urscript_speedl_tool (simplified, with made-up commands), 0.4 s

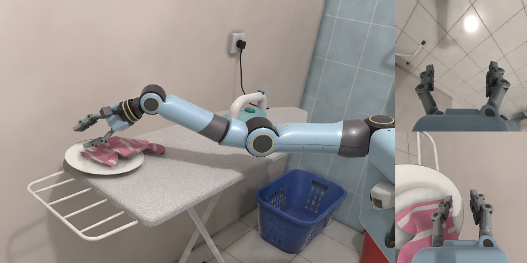R -264 482 1005, -80 59 2, -52 -72 46, 40. L 169 838 510, 1 100 0, 7 0 -100, 104. Camera 1426, 5 39 92, 99 -12 0

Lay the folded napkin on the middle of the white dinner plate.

right: speedl(in_tool([-0.009, -0.007, 0.026, -0.05, 0.01, -0.03]), a=5)
right: rq_move(156)
left: speedl(in_tool([0.000, 0.000, 0.000, 0.00, 0.00, 0.00]), a=5)
left: rq_move(0)
